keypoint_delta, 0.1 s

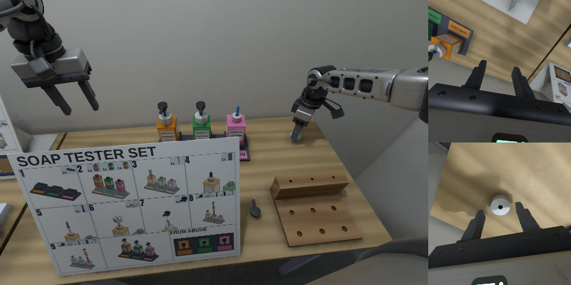R 301 498 494, 0 100 0, -58 0 -82, 60. L -313 287 364, 0 100 0, -96 0 -28, 50. Base. Head -17 49. Camera 539, 0 75 66, 100 0 0

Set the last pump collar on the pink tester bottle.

R499501499501499501500499501 L500500500 B500500500
